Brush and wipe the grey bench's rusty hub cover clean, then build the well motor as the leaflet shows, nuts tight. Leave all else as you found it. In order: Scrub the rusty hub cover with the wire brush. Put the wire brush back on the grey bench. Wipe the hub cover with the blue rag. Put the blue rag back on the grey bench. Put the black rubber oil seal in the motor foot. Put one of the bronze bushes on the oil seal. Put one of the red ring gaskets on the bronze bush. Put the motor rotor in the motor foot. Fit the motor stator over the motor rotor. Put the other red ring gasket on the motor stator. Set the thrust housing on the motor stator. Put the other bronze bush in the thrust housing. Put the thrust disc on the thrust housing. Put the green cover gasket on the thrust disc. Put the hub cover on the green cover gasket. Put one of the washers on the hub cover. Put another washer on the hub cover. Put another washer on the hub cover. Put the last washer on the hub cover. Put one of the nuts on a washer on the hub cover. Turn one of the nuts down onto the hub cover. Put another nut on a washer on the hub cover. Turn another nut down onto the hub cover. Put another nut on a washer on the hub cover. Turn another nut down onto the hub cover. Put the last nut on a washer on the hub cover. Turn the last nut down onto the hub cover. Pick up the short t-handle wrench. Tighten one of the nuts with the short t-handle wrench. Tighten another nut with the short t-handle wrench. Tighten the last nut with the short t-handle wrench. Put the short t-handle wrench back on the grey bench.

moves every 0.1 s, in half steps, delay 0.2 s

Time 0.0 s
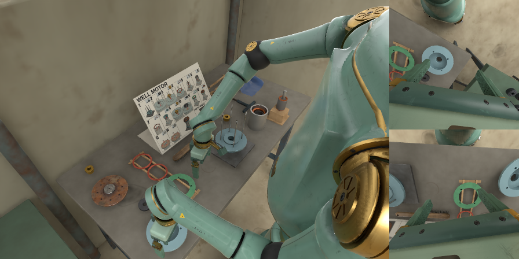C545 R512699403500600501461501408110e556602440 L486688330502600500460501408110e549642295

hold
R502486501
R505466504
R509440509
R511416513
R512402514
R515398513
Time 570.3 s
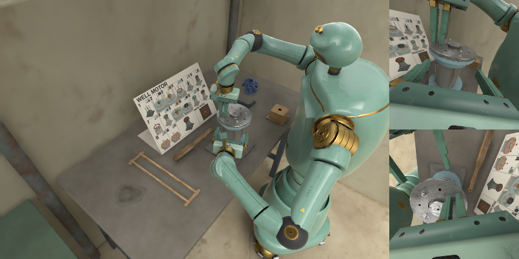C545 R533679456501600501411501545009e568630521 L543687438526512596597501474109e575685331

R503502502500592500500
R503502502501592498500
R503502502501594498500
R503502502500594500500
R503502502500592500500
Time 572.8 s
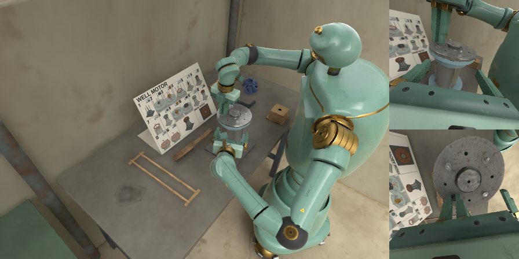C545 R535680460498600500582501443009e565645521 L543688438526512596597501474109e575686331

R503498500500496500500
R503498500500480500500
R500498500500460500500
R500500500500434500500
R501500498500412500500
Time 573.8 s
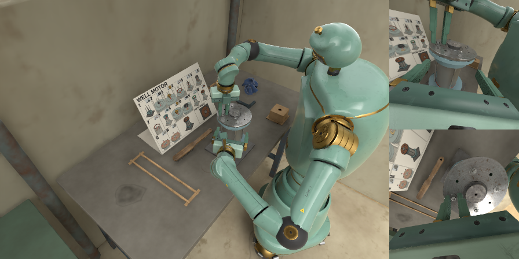C545 R533680460500600499594500533017e566637522 L543687438526512596597501474109e575686331

R500498500499386502500
R502498501500384500500
R502498501500384500500
R501498498498384499500
R500498500498384499500
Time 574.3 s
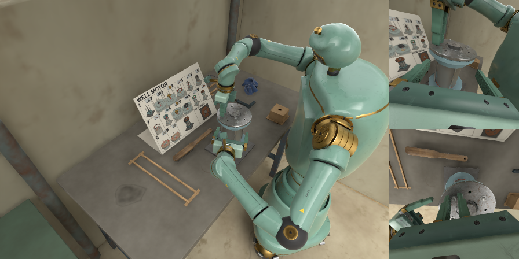C545 R532680458501600500518500598017e567632522 L543687438526512596597501474109e575686331

R500500500500384500500
R502500501500384500500
R503498500500384500500e503490500
R502498501498384499500
R503500500498386499500
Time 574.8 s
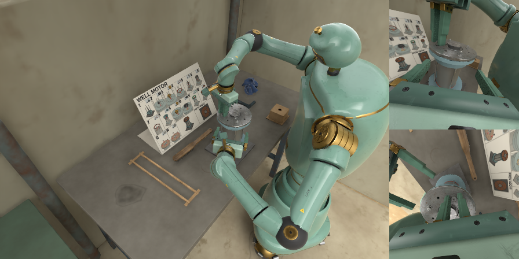C545 R533680457502600501424501565017e568627521 L543687438526512596597501474109e575686331

R500500500500384500500
R500498500499384502500
R500498500498384499500
R502498501500384500500
R501498498500386500500
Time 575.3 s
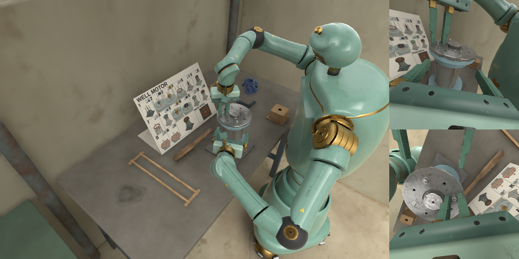C545 R534680457501600501406501466017e569624521 L543688438526512596597501474109e575686331

R501498498500392500500
R500500500500402500500
R500500500500422500500
R502500501500444500496
R503498500500470500500
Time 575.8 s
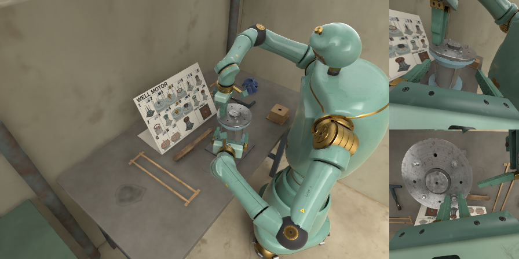C545 R535680458499600501473501404017e570621520 L543688438526512596597501474109e575686331

R502498501500490500496
R500500500500498500496
R500500500500500500497
hold
R500500500500504500500
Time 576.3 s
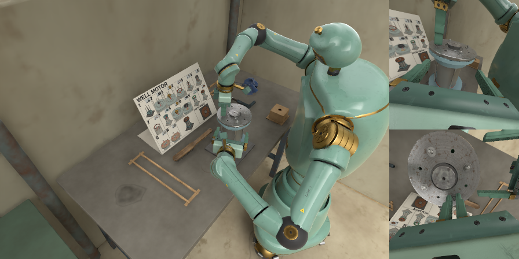C545 R535680458499600501492501400010e570621520 L543687438526512596597501474109e575686331

R500500500500516500497
R500502500500532500500e496510502
R500502500500550500500e496512502
R500502500500568500500e496510502
R502502501500584500500e498510503
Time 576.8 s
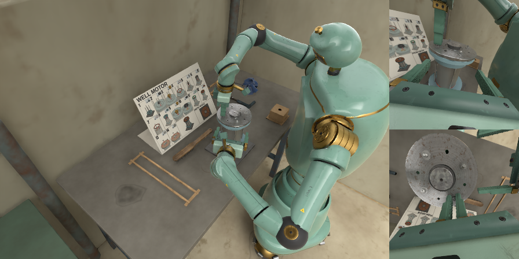C545 R535680458500600501471501404009e570622521 L543687438526512596597501474109e575686331

R502502501500596500500
R502502501500602500500
R502502501500602500500
R502502501500604500500
R502502501500604500500
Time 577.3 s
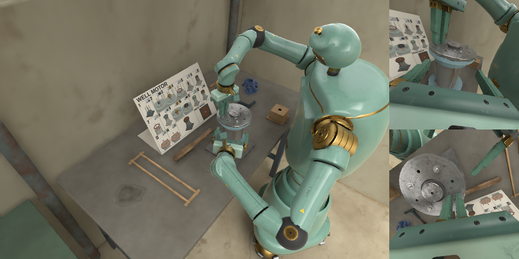C545 R534680457501600501410501457009e569624521 L543687438526512596597501474109e575686331

R502502501500604500500
R502502501500604500500
R503502502500602500500e495520504
R503502502501602498500
R504502501501602498500
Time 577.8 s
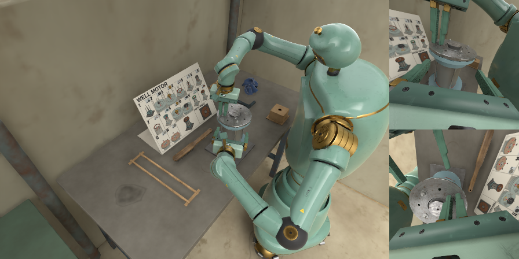C545 R533680457501600500411501546009e568627522 L543687438526512596597501474109e575686331

R504502501500604500500
R504502501500604500500
R504502501501604498500
R504502501501604498500
R504502501500602500500e496524499
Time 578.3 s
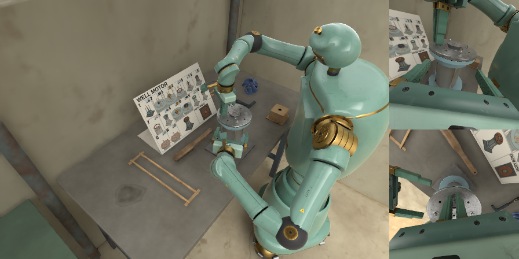C545 R532680458501600499484501599009e568631522 L543688438526512596597501474109e575686331

R504502501500602500500
R503502500498602499500
R503502500498602499500
R504502498498602499500
R504502498501604498500
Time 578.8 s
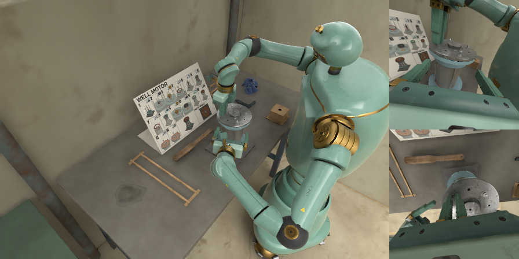C545 R532680459500600499569501573009e567636522 L543688438526512596597501474109e575685331

R504502498501604498500
R503502500500602500500
R503502500500600500500e494530498
R503502500498592499500e495530496
R503502500498580499500
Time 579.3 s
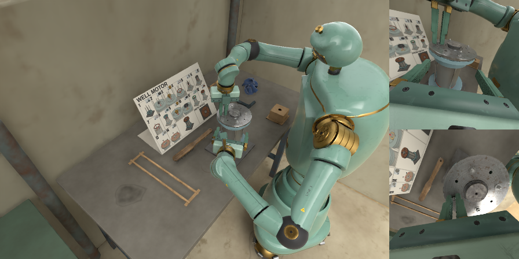C545 R534680460499600500599501489009e566641521 L543687438526512596597501474109e575686331

R503502500500562500500
R501502498500544500500
R501502498500524500500
hold
hold
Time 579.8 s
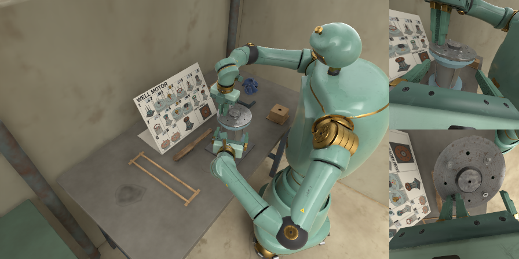C545 R534680460499600500582501443009e565644520 L543687438526512596597501474109e575686331

R501502498498500499508
hold
hold
R502498501500498500500
R502498501500496500500
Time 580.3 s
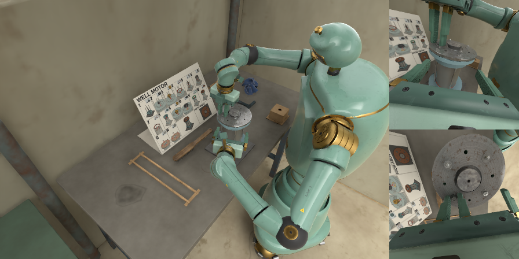C545 R534680459499600500582501443017e565645520 L543688438526512596597501474109e575686331

R502498501500480500500
R503498500500460500500
R501498498500434500500
R500498500500414500500
R500498500500398500500
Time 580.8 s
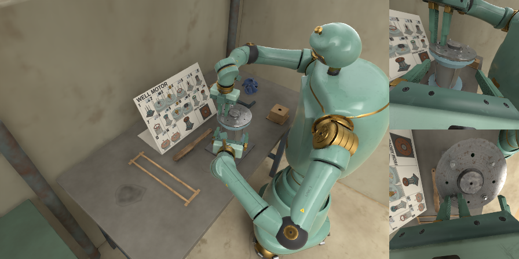C545 R534680460499600500595500468017e566643521 L543687438526512596597501474109e575686331

R502500501500390500500
R502498501499384502500
R500498500499384502500e502482504
R500498500500384500500e502484501
R502500501501384498500
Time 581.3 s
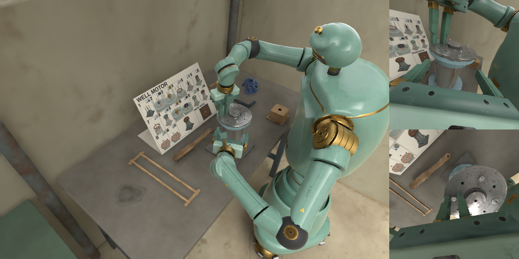C545 R533680459500600499579501561017e566636522 L543688438526512596597501474109e575686331

R503498500500384500500
R503498500498386499500
R502498501498384499500
R500500500500384500500
R500498500499384502500
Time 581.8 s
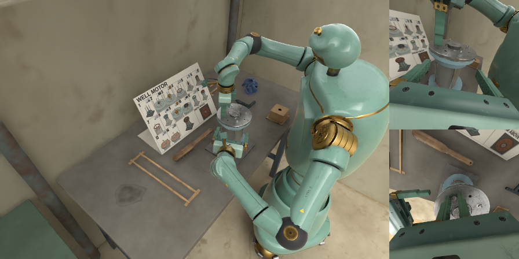C545 R532680458502600499487501599017e567631522 L543687438526512596597501474109e574686331

R501498498500384500500
R502498501500384500500
R502500501500384500500
R500498500498384499500e503494502
R502498501498384499500
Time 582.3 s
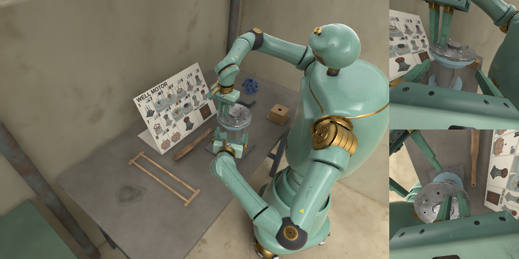C545 R533680457501600501408501538017e569626522 L543688438526512596597501474109e574686331

R501500498500386500500
R500500500500384500500
R500498500500384500500
R502498501500386500500
R503498500500392500500
